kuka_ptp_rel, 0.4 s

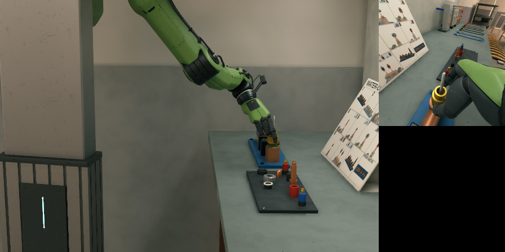R joints 3 37 72 -101 158, 314 -571 92, 15 -41 -90, -94 -34 0, 25, tips 14 20 124, 15 73 126, 6 45 63, -10 43 56. Torso joints 914. Base. Camera -1669 -723 560, 95 20 -22, 21 -98 1

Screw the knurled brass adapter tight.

PTP_REL {A1 -25.67, A2 11.29, A3 16.65, A4 33.47, A5 -16.77}
GRIP(26.6)
SET_thumb({thumb_x 0.9, thumb_y 0.1, thumb_z 1.0})
SET_index({index_x 0.0, index_y 1.0, index_z 0.0})
SET_middle({middle_x 0.0, middle_y -1.2, middle_z 8.3})
SET_ring({ring_x 0.1, ring_y -1.9, ring_z 8.0})
